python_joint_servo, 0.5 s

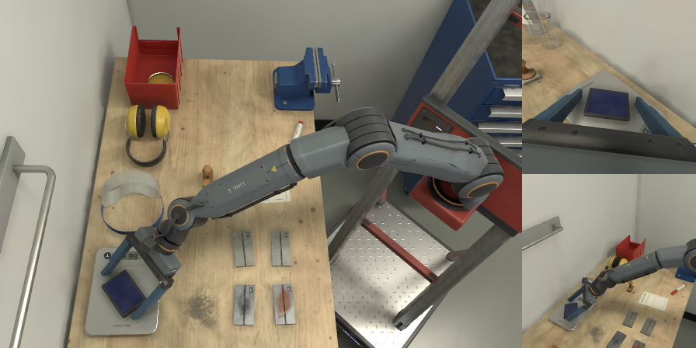R joints 34 52 72 -113 -22 -84, 862 -430 40, 76 -9 -64, -12 -99 0, 126. Torso joints 611. Camera 918 -22 1193, -40 -30 -86, -68 73 7
arm.servo_j([0.590, 0.909, 1.257, -1.967, -0.387, -1.463])
arm.gripper.move(0.126)
torso.move(0.611)

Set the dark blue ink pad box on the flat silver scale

arm.servo_j([0.592, 0.874, 1.270, -2.016, -0.398, -1.411])
